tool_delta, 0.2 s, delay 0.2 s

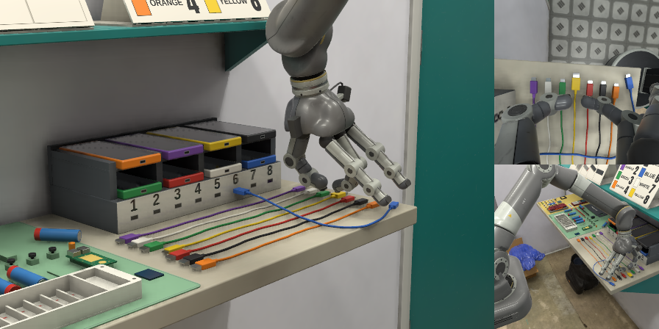R 139 331 1304, 21 96 16, 74 -5 -67, 13, tips 0 -19 158, 30 124 157, 0 17 160, -30 125 157. Camera 352, 0 22 98, 100 1 0

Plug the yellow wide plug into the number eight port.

R501499515500501500501t500499500i500500500m500500500r500500500
